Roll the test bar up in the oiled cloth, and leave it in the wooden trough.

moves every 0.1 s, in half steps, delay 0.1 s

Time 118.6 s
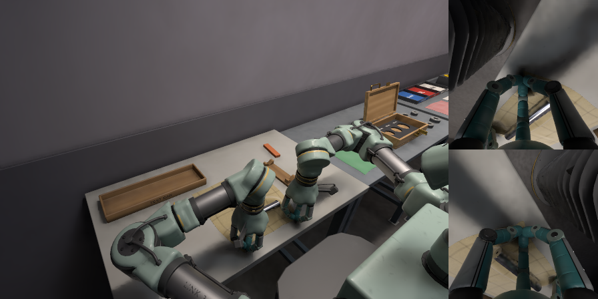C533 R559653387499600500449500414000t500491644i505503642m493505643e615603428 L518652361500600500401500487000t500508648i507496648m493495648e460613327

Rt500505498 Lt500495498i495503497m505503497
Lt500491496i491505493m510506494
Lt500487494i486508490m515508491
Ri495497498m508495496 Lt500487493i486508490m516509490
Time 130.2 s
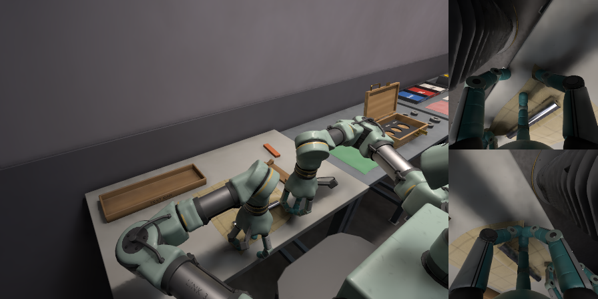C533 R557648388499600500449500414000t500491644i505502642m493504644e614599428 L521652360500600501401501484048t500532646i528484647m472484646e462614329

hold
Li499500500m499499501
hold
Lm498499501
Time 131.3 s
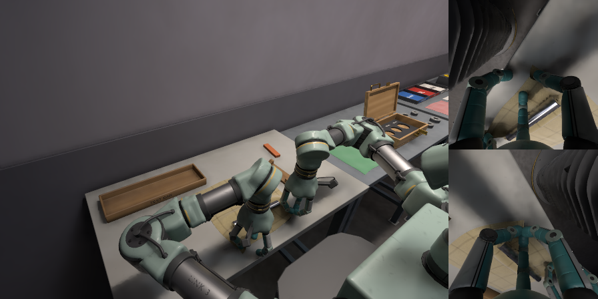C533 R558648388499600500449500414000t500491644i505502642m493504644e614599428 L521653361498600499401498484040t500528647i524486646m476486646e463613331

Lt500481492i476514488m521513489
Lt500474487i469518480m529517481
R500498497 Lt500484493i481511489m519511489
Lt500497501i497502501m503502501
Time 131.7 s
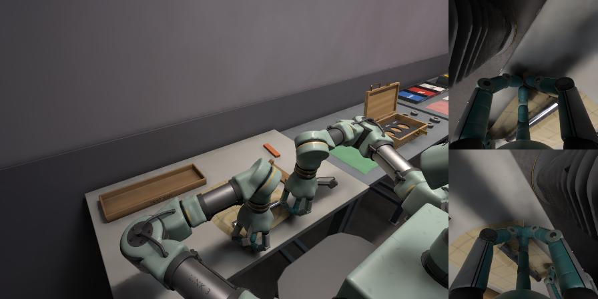C533 R557648388499600500449499414000t500491644i504502642m493504644e614599428 L521654362498600498401498484000t500510640i505497637m494496637e463614332

Lt500500502i501500503m498499503
Lt500501502i503499504m497499504
Lt500498501i501499503m499499503
Lt500499502i501499503m499499503
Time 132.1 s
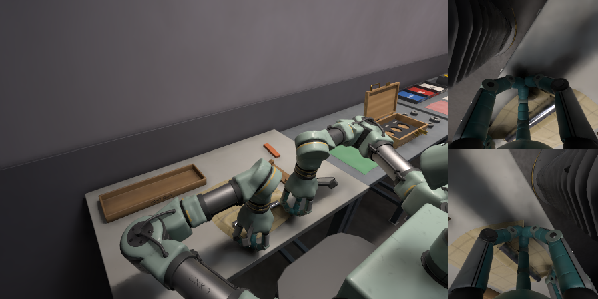C533 R557648388499600500449500414000t500491644i504502642m493504644e614599428 L521653362498600498401498484001t500511642i506497640m493496641e463614332

L502498499i502499503m498499503
Lt500502502
Li502499502m497499502
Lt500503502i502499502
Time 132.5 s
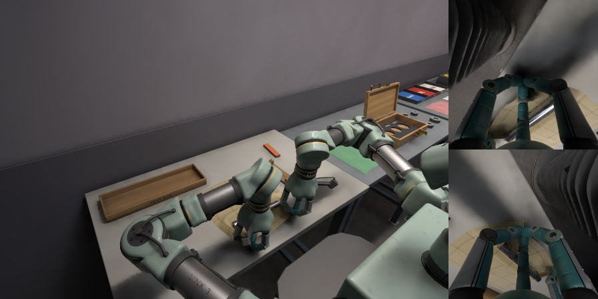C533 R557648388499600500449500414000t500491644i504502642m493504644e614599428 L522653362498600498401498484003t500509644i508495644m492495644e463613332

Li502499501
Lm497498502
hold
hold
Li502499501
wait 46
Lt500501501i499500500m499500500
Lt500498499i495503498m503502498
L500500500t500496498i493504496m506503497
hold
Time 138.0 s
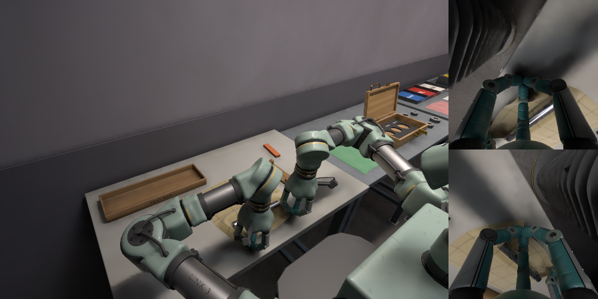C533 R557648388499600500449500414000t500491644i504502642m494504644e614599428 L522653362498600498401498484002t500509644i507496644m492495644e463613332

Li496502498
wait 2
L500498500t500497499
hold
Lm504503498
hold
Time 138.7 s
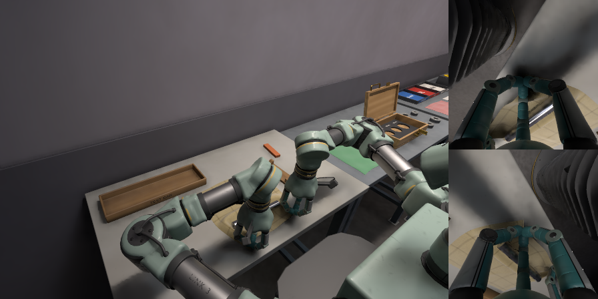C533 R557648388499600500449500414000t500491644i504502642m494504644e614599428 L521653363498600498401498484000t500508644i506496644m492495644e463613332

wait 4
L502494499
L500490500502500499500
L500486500
L499484498m505503498
L500484500502500499500
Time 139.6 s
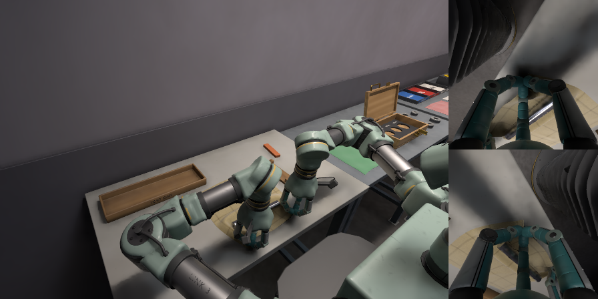C533 R557648388499600500449500414000t500491644i504502642m494504644e614599428 L521652363498600499401498484000t500508644i506496644m492495644e463613332

L500484500
L500484500t500496499i496502498
L500484500502500499500
L500484500i496503498m505503497
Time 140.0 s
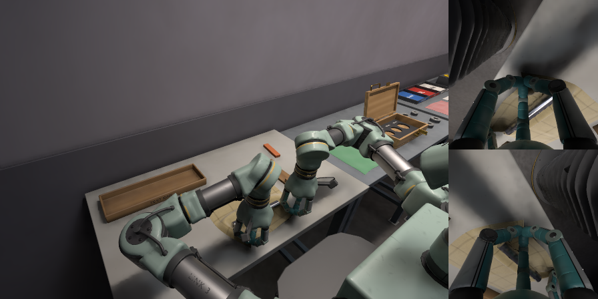C533 R557648388499600500449500414000t500491644i504502642m494504644e614599428 L521650363499600499401499484000t500509644i506497644m493496644e463611332

L500484500500500497500t500496498i495503498
hold
Li495503497m506504497
Lt500495498
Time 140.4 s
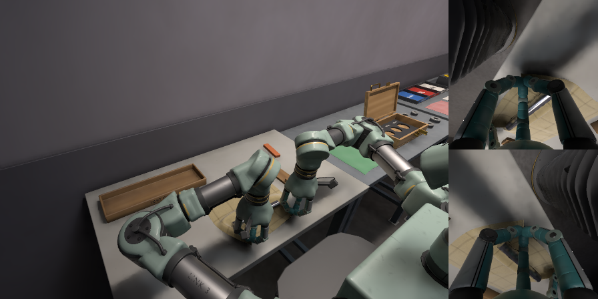C533 R557648388499600500449500414000t500491644i504502642m494504644e614599428 L521648363500600500401500484000t500508645i505497644m493495644e463610331

hold
hold
Li495503497
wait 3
R500494500 L497494500
R498492504 L495492504
R496490508 L492490506501502502500
R494490509 L490488507
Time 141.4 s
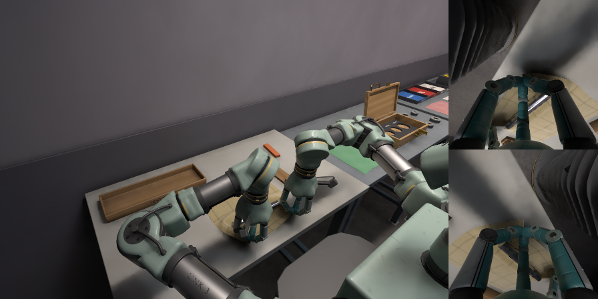C533 R557647389499600500449500414000t500491644i504502642m494504644e614599428 L520647364500600500401500484000t500508645i505497644m493495645e463609331

R495490511500498500500 L489488508500504500500
R494488512 L487488509500504500500
R495488514 L485488511500504500500
R493486515500498500500 L485488511500504500500
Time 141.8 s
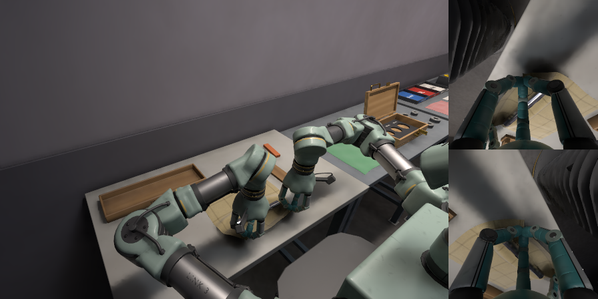C533 R556646391499600500450499413000t500491644i504502642m494504644e615597428 L518645366500600500401500487000t500508645i505497644m493495645e462607330

R492488516 L483490515500504500500
R490488517 L482490516500506500500
R490492517502498499500 L480492517
R491494519502496499500 L480492517503506500500
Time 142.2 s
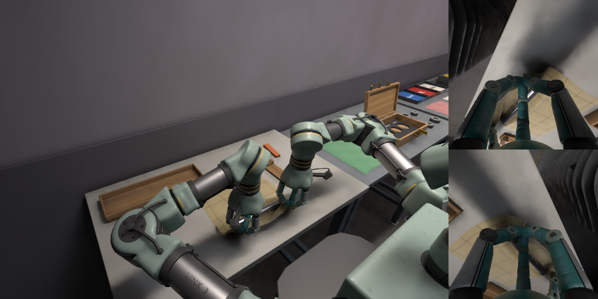C533 R555644394500600499450499413000t500491644i504502642m494504644e615596428 L515644368500600499401500489000t500508645i505497644m493495645e461605329

R491494519 L479492515503506500500
R491494519500496500500 L478492514500508500500
R491494519 L477494512500508500500
R490496520501496502500 L478496514
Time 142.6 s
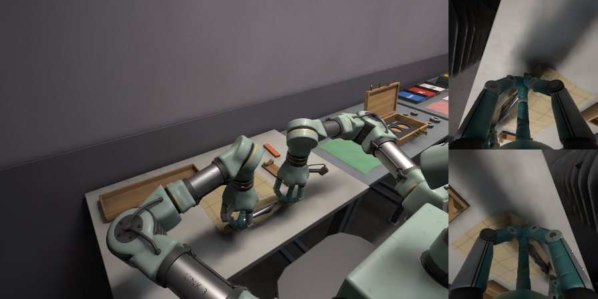C533 R553644398500600500452500412000t500491644i504502642m494504644e615595427 L511643371500600500400500494000t500508645i505497644m493495645e460603327

R490496520 L482498516501504502500
R490498517 L486498518500504500500
R492500516500500500500 L487498517
R491502514 L489500515
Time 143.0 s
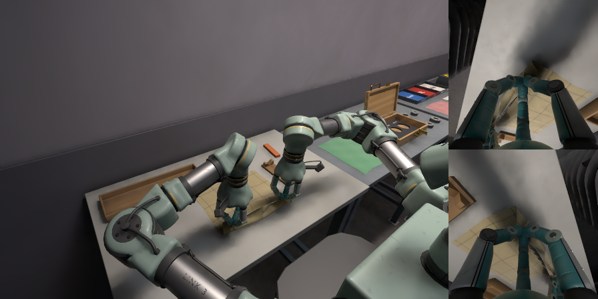C533 R551644401500600500454500411000t500491644i504502642m494504644e615594427 L508643374500600500400500496000t500508645i505497644m493495645e460602327

R491502511 L489500513
R493502510 L489502513
R494502509 L493502510
R494500509 L494502509
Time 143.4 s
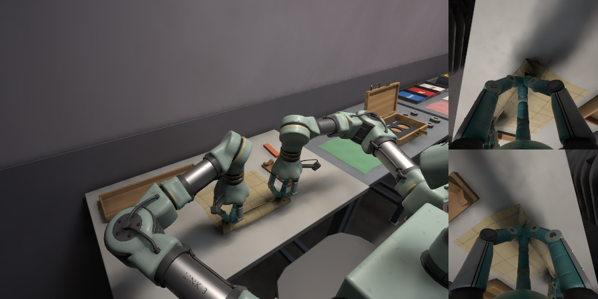C533 R549644403500600500453500411000t500491644i504502642m494504644e615594427 L506644377500600500400500496000t500508645i505497644m493495645e460602327

R496500505
hold
hold
L502498499
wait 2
R499498498 L500500500
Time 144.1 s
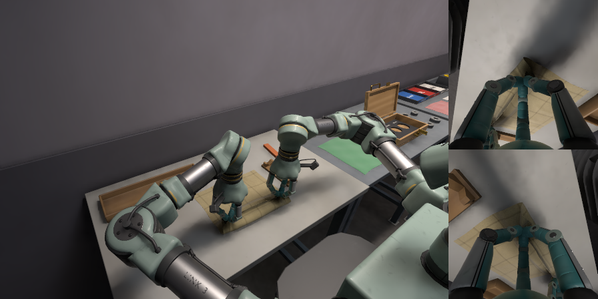C533 R549645404500600500454500411000t500491644i504502642m494504644e614594427 L506644378500600500400500496000t500508645i505497644m493495645e460602327

R498500501 L497500502
R495500504 L496502505
R495502506 L495502506
R494504509 L493504507
R494506509 L491506509
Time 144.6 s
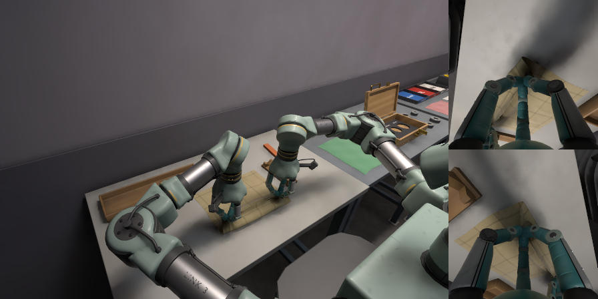C533 R548645405500600500453500412000t500491644i504502642m494504644e614595427 L505645379500600500400500496000t500508645i505497644m493495645e460602328

R494508509 L493506507
R494508509 L495508506
R496508508 L496508505
R496508505 L496508505
